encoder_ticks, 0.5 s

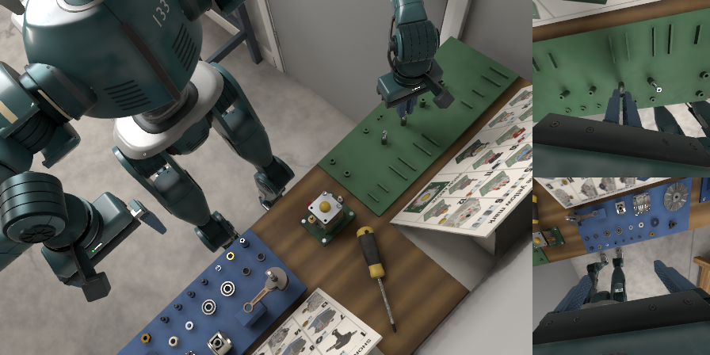R joints 95 57 -65 121 -71 113 -111, 348 -229 298, 0 0 -100, 0 -100 0, 110. L joints 65 70 -75 110 -101 85 17, 407 341 68, 0 0 -100, -38 -92 0, 7. Torso joints 479. Base. Camera 692 -94 888, -42 14 -89, 66 72 -20
3134,2692,1313,3427,1244,3339,790,110,2784,2846,1199,3298,902,3015,2237,7,479,0,0,2048

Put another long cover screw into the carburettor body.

3133,2692,1313,3427,1243,3339,789,110,2849,2836,1246,3320,957,3114,2262,0,479,0,0,2048
